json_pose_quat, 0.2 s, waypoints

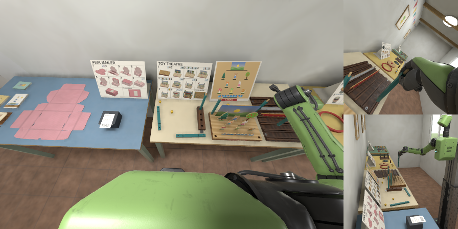R 422 -570 1156, 4 -40 -92, 16 -90 40, 14, tips 20 62 114, 22 83 126, 4 98 125, -9 33 67. Base. Camera 117 2 1607, 51 2 -86, 3 -100 0
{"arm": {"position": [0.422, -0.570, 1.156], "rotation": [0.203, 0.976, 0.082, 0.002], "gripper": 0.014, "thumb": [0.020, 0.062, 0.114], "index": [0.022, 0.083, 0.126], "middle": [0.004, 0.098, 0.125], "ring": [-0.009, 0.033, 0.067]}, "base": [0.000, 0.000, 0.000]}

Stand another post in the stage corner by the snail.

{"arm": {"position": [0.415, -0.573, 1.108], "rotation": [0.160, 0.987, 0.030, -0.002], "gripper": 0.000, "thumb": [0.022, 0.075, 0.104], "index": [0.022, 0.071, 0.126], "middle": [0.004, 0.099, 0.125]}}
